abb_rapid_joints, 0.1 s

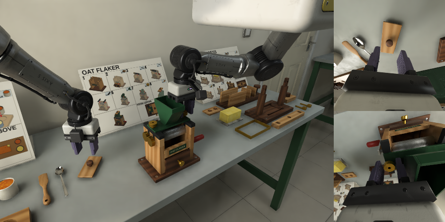R joints 29 18 -76 115 -146 103 83, 285 -6 1040, 0 0 -100, 0 100 0, 32. L joints 70 43 -128 93 -116 41 -149, 411 298 936, 0 0 -100, -59 -81 0, 44. Torso joints 703. Base. Camera -189 381 1349, 74 -50 -45, -56 -83 -1
T_ROB_R: MoveAbsJ [29.3,18.4,-75.7,115.4,-146.3,103.1,82.6], vmax, fine, tool0;
T_ROB_R: g_MoveTo 31.7;
T_ROB_L: MoveAbsJ [69.8,43.3,-128.2,92.7,-116.0,41.3,-149.3], vmax, fine, tool0;
T_ROB_L: g_MoveTo 44.2;
Set_torso [702.7];
Set_base [0.0,0.0,0.0];

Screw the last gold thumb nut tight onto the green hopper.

T_ROB_R: MoveAbsJ [29.8,18.3,-75.9,115.8,-145.7,103.5,82.9], vmax, fine, tool0;
T_ROB_R: g_MoveTo 39.7;
T_ROB_L: MoveAbsJ [69.9,43.4,-128.2,92.8,-116.0,41.4,-149.3], vmax, fine, tool0;
